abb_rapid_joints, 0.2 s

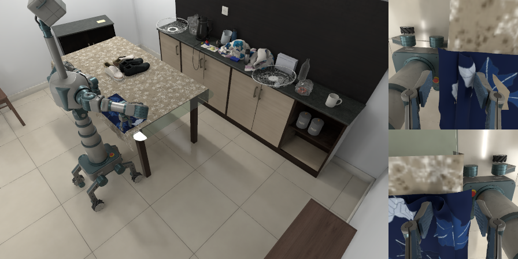R joints 87 57 -126 141 -121 68 0, 236 -219 782, -8 0 -100, -100 0 8, 62. L joints 46 62 -81 141 -124 87 -13, 234 220 782, -8 0 -100, 100 -1 -8, 62. Torso joints 346. Base. Camera -393 -1645 2235, 49 50 -71, 71 -70 0
T_ROB_R: MoveAbsJ [86.7,57.1,-125.7,140.5,-120.6,68.2,0.0], vmax, fine, tool0;
T_ROB_R: g_MoveTo 62.2;
T_ROB_L: MoveAbsJ [46.1,62.2,-80.7,140.8,-123.9,87.1,-12.7], vmax, fine, tool0;
T_ROB_L: g_MoveTo 62.0;
Set_torso [345.6];
Set_base [0.0,0.0,0.0];

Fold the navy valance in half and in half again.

T_ROB_R: MoveAbsJ [87.5,56.7,-125.2,139.1,-109.3,68.5,-5.0], vmax, fine, tool0;
T_ROB_L: MoveAbsJ [46.6,61.7,-80.0,139.2,-114.4,89.2,-14.2], vmax, fine, tool0;
Set_base [0.0,-0.1,0.0];
